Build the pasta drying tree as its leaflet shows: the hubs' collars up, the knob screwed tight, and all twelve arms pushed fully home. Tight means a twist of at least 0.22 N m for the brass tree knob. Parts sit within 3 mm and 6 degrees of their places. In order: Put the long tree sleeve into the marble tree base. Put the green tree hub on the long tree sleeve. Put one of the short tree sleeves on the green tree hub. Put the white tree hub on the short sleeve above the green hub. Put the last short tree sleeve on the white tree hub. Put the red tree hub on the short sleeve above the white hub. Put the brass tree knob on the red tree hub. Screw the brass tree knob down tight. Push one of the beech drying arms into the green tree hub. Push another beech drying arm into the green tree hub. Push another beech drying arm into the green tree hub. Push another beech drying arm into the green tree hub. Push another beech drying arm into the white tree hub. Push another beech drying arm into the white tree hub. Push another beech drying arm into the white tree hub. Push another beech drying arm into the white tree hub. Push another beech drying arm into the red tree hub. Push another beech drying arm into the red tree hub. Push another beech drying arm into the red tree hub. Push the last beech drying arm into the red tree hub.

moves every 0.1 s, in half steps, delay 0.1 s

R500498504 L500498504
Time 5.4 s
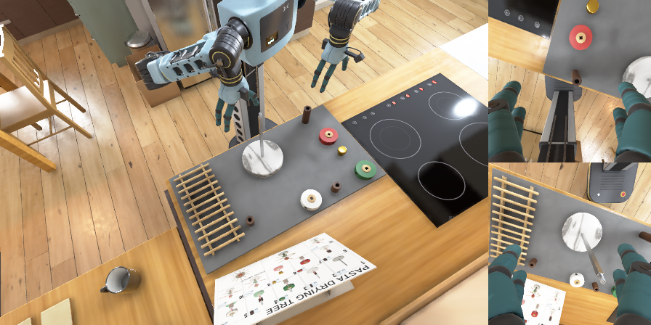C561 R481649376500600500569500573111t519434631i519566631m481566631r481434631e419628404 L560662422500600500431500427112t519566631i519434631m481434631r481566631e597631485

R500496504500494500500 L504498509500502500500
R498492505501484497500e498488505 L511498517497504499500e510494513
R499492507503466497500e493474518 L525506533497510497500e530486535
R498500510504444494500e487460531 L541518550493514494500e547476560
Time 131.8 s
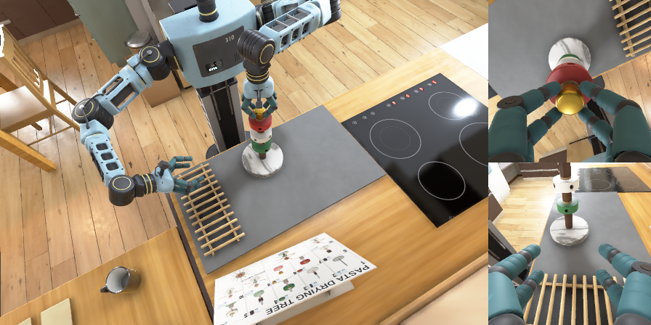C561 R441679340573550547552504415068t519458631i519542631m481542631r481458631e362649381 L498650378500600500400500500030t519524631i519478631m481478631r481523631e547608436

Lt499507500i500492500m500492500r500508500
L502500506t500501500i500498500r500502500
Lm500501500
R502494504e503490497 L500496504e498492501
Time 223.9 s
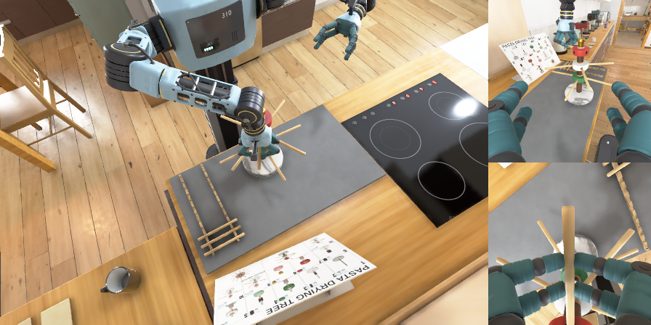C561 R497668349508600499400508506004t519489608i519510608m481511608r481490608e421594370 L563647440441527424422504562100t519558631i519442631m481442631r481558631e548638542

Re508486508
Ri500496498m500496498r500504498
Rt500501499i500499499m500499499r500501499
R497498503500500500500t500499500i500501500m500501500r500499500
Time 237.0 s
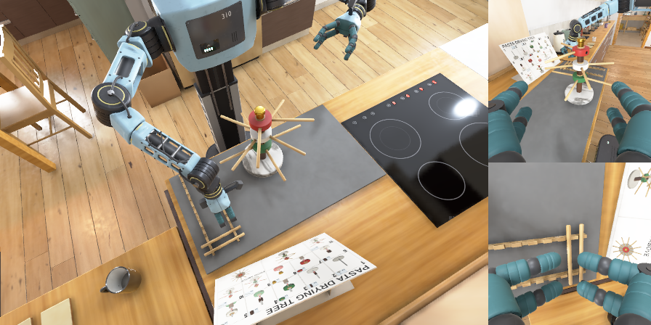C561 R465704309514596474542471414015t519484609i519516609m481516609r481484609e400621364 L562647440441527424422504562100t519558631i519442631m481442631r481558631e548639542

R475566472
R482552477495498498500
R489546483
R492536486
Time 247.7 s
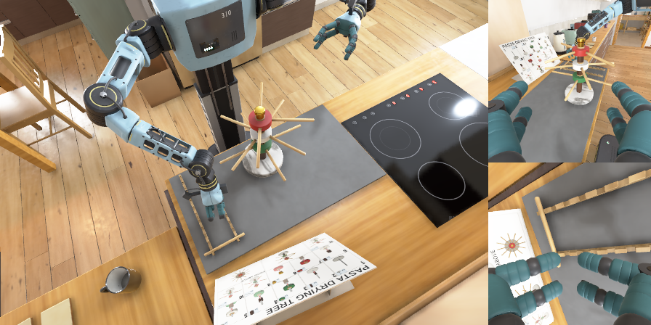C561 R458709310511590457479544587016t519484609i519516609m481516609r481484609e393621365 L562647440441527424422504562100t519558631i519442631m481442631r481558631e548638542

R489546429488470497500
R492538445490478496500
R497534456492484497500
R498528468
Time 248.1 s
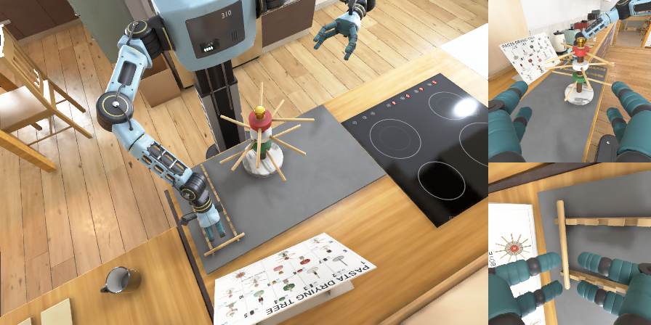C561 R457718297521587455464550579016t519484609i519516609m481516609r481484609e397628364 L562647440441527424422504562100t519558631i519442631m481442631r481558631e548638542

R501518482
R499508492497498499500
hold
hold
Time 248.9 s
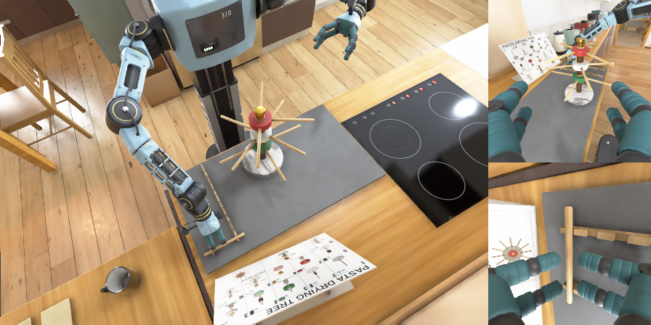C561 R457723292524585454461552576016t519484609i519516609m481516609r481484609e400633365 L562647440441527424422504562100t519558631i519442631m481442631r481558631e548638542

R510546478
R507536482
R503526488t500505500i500495500m500495500r500505500
R501514493
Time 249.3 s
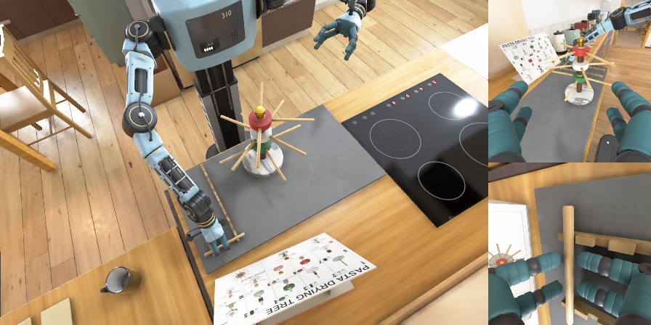C561 R459729288524586454461552576016t519484609i519516609m481516609r481484609e408640366 L563647440441527424422504562100t519558631i519442631m481442631r481558631e548638542

R499508498t500505500m500495500r500505500
Rt500502499i500498499m500497499r500503499
Rt500503497i500495496m500495496r500505496
R498502501499500498500t500505495i500492494m500492494r500508493
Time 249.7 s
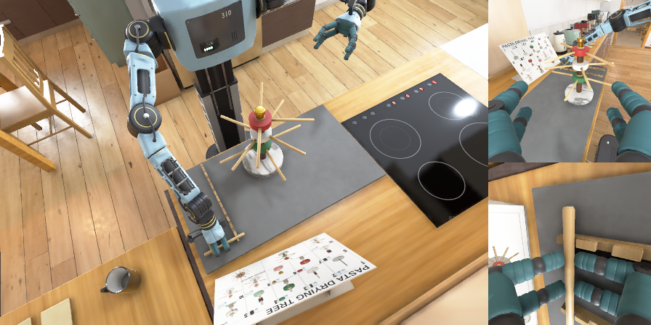C561 R460731288524585454461552576007t519488609i519512609m481511609r481488609e410643367 L562647440441527424422504562100t519558631i519442631m481442631r481558631e548638542

Rt500504496i500493495m500493495r500507494
Rr500506496
Rr500507496
R499488503500500500500t500504498i500493496m500493495
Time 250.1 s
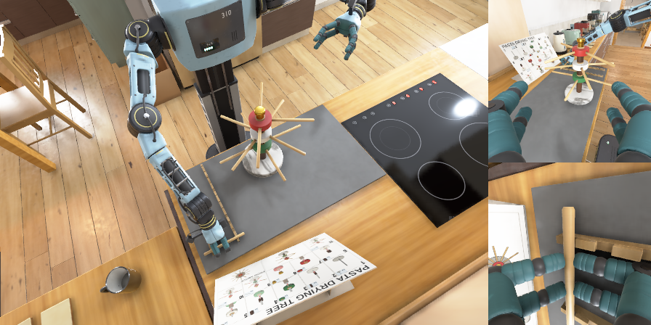C561 R460731288524585454461552576005t519489607i519510607m481510608r481490608e410643367 L562647440441527424422504562100t519558631i519442631m481442631r481558631e548638542

R500468504
R501438519505500502500e467442484
R504410540515500505500e455420482
R507394569525502507500e449406487
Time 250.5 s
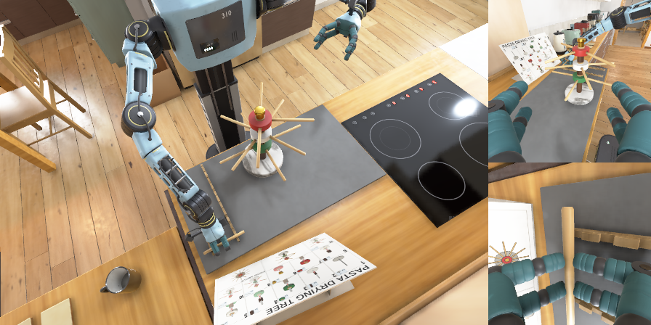C561 R460725289523586455461551577004t519489608i519510607m481510607r481490608e408639366 L563647439441527424422504562100t519558631i519442631m481442631r481558631e548638542

R511392593534502509500
R513396607538504512500
R514398616540508513500t500503498i500495497m500494496
R512396616539514514500
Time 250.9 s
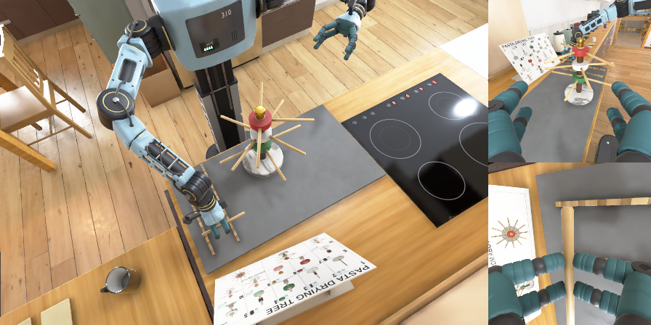C561 R462707306517594472461533586004t519489608i519510607m481510607r481490608e398622364 L562647440441527424422504562100t519558631i519442631m481442631r481558631e548638542

R511392613534520514500e483432507
R506392612525526513500
R505392613520532511500
R498400618515534511500
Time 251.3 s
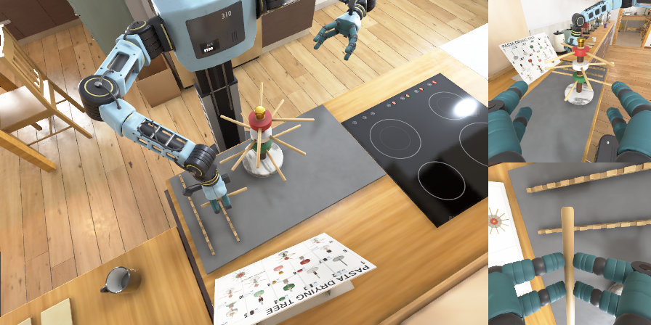C561 R464692322509598484469519593005t519489608i519510607m481510607r481490608e395614365 L562647440441527424422504562100t519558631i519442631m481442631r481558631e548638542

R495412626515534509500
R490426635515530509500e476456515
R488436640516526506500e476462515
R487446644517524504500e474468515
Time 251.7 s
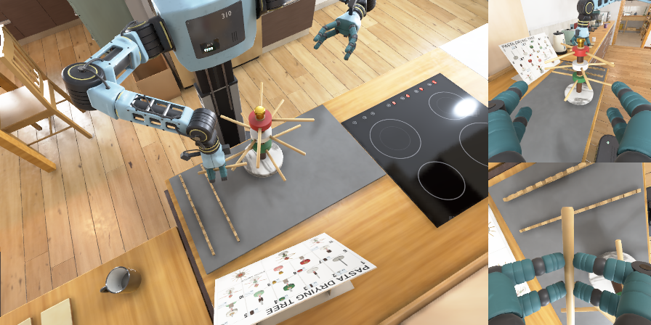C561 R463678342503599489486511598005t519489608i519510607m481510607r481490608e390605367 L562647440441527424422504562100t519558631i519442631m481442631r481558631e548638542

R487452644517522504500e480470515
R488460635516520502500
R491468617514516503500
R494476594512512502500
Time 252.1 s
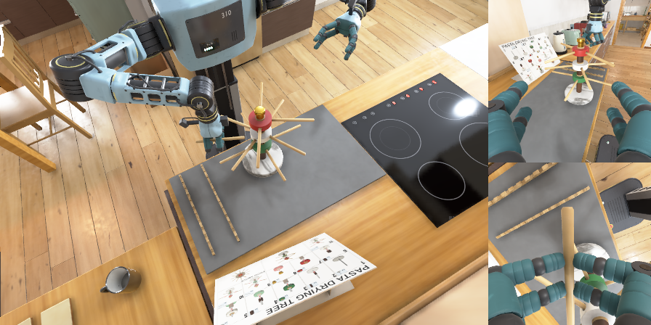C561 R461670367501600497500503600005t519489608i519510607m481510607r481490608e386599370 L562647440441527424422504562100t519558631i519442631m481442631r481558631e548638542

R499482574509510501500
R503488558507508501500
R509492546506506500500
R510496533
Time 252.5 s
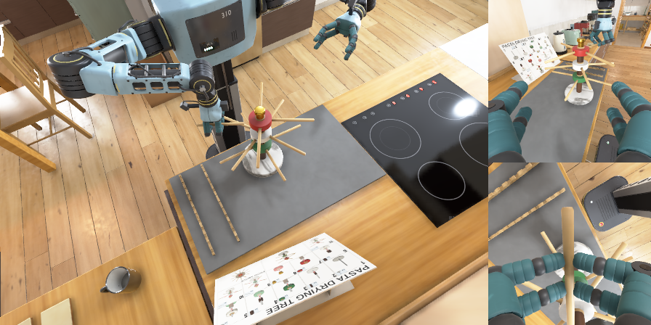C561 R462667377500600500504500600005t519489608i519510607m481510607r481490608e386598370 L562647440441527424422504562100t519558631i519442631m481442631r481558631e548638542

R509498520
hold
hold
R496500502502500499500
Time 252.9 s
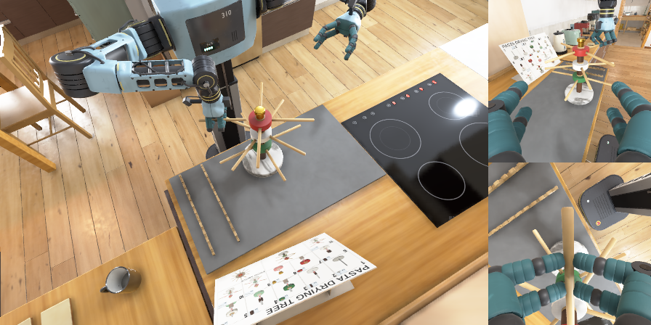C561 R463667380500600502505498600005t519489608i519510607m481510607r481490608e389598370 L563647440441527424422504562100t519558631i519442631m481442631r481558631e548638542

hold
hold
R500500500501502502500
R506498498500502504500
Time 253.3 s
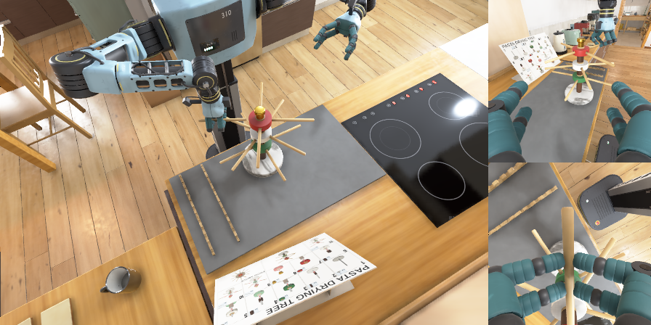C561 R463667380501600503505497600005t519489608i519510607m481510607r481490608e388598370 L562647440441527424422504562100t519558631i519442631m481442631r481558631e548638542

R510498498
R514498498
R522500500
R525500498e529490496
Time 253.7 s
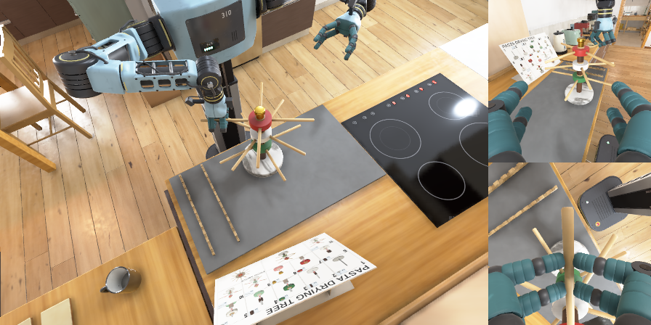C561 R465667379498600503506498600005t519489608i519510607m481510607r481490608e391597369 L563647440441527424422504562100t519558631i519442631m481442631r481558631e548638542

R526500500
R526500500499502498500
R520500500
R515500500
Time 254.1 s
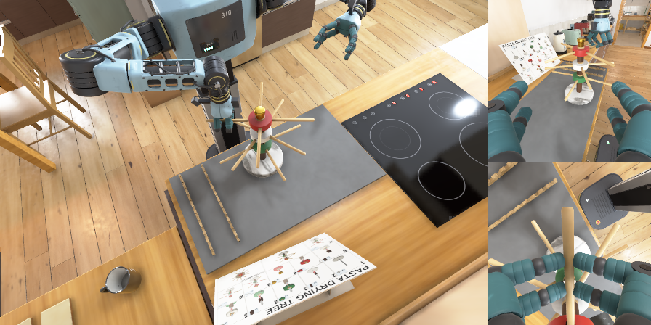C561 R470667379498600503507498600005t519489608i519510608m481510607r481490608e396596369 L563647440441527424422504562100t519558631i519442631m481442631r481558631e548638542

R509498501
Rt500502498i500496497m500496497r500505496
Rt500501500i500499499m500499499r500502499
R498500501t500499500i500501500m500501500r500499500
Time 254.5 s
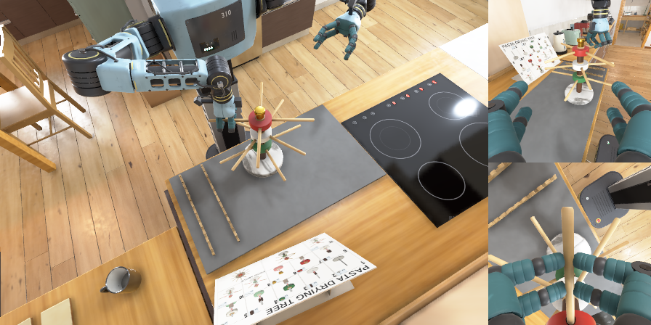C561 R472667379499600502507498600005t519489608i519510608m481511608r481490608e398596369 L562647440441527424422504562100t519558631i519442631m481442631r481558631e548638542

Rt500497500i500503500m500503500r500497500
Rt500495500i500505500m500505500r500495500
Rt500493500i500508500m500507500r500492500
Ri500506501m500506501
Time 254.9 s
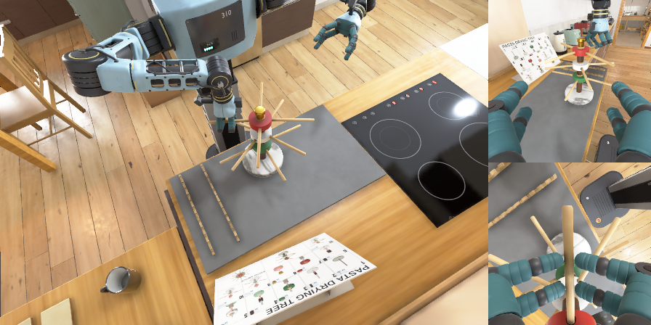C561 R472667379499600502507498600015t519484608i519515608m481515608r481485608e398596368 L563647440441527424422504562100t519558631i519442631m481442631r481558631e548638542

Rt500497501r500496501
hold
R494486500
R490466498
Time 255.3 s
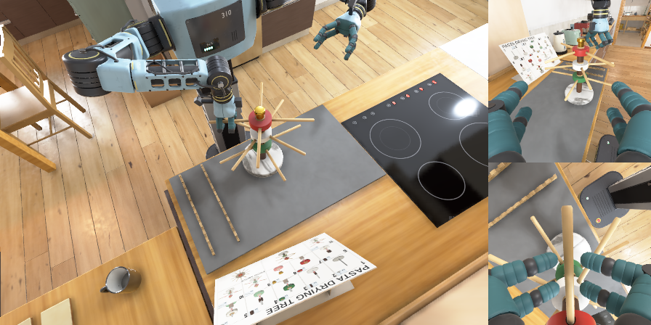C561 R472667379499600502507498600021t519481609i519518609m481519609r481481609e398596368 L562647440441527424422504562100t519558631i519442631m481442631r481558631e548638542

R478446494499500503500
R460436487500500504500
R434436478499502509500t500496500i500505500m500504500r500496500e446484521
R407442470498502512500e430492525
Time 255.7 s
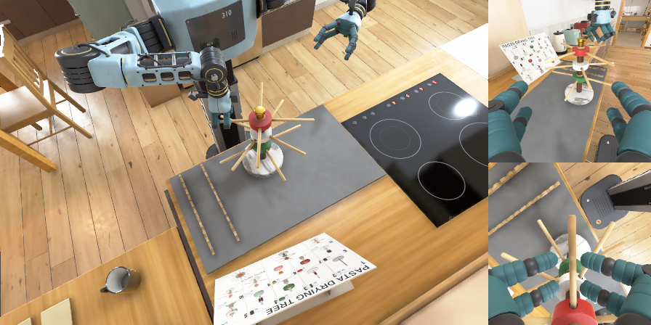C561 R468659378498600502507498600021t519481609i519519609m481519609r481481609e395594370 L563647440441527424422504562100t519558631i519442631m481442631r481558631e548638542

R395446466499502513500e421498529
R397446468499500513500
R412450472499500513500
R430458479500500511500
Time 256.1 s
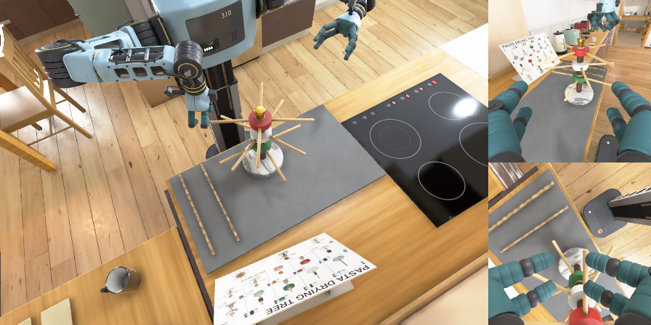C561 R452650372492600501508499600030t519477609i519523609m481523609r481477609e382594374 L562647440441527424422504562100t519558631i519442631m481442631r481558631e548638542

R444468485500500511500
R453472487501500508500
R463480490
R475488493
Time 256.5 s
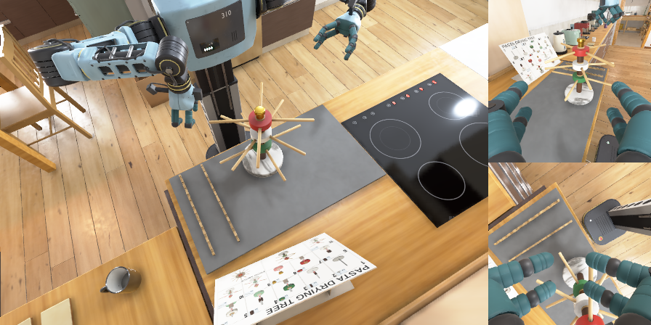C561 R443644369487599502508499600030t519477609i519523609m481523609r481477609e375595377 L563647440441527424422504562100t519558631i519442631m481442631r481558631e548638542

R487494499
hold
hold
hold
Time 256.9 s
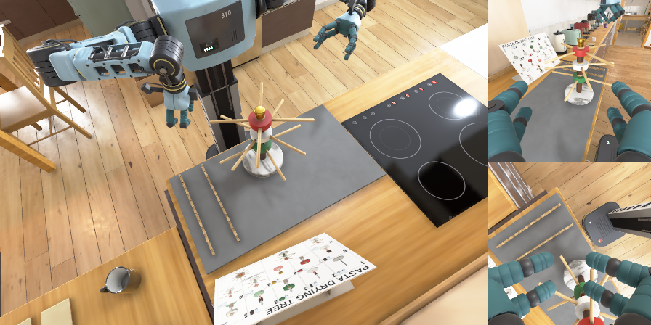C561 R441643368487599502508499600030t519477609i519523609m481523609r481477609e373596378 L562647440441527424422504562100t519558631i519442631m481442631r481558631e548638542

hold
hold
hold
hold
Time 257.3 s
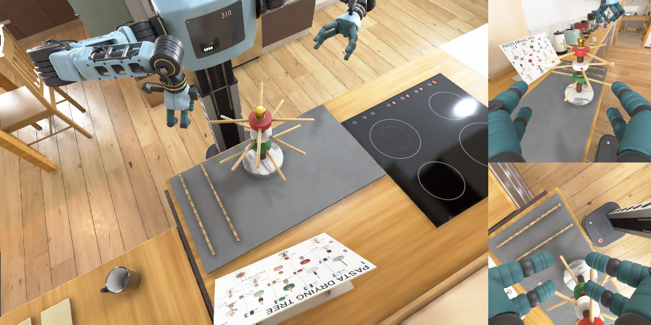C561 R441643369486599502508499600030t519477609i519523609m481523609r481477609e373596378 L562647440441527424422504562100t519558631i519442631m481442631r481558631e548638542

hold
hold
hold
hold
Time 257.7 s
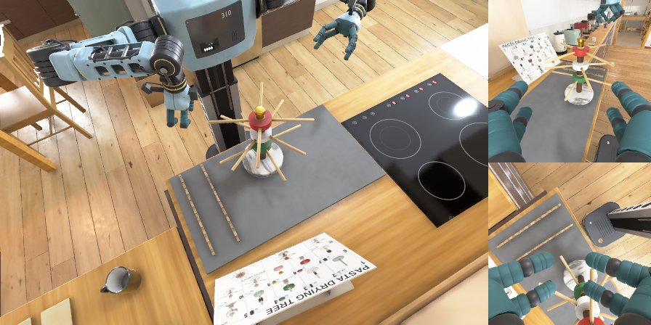C561 R441643369486599502508499600030t519477609i519523609m481523609r481477609e373596378 L562647440441527424422504562100t519558631i519442631m481442631r481558631e548638542

done
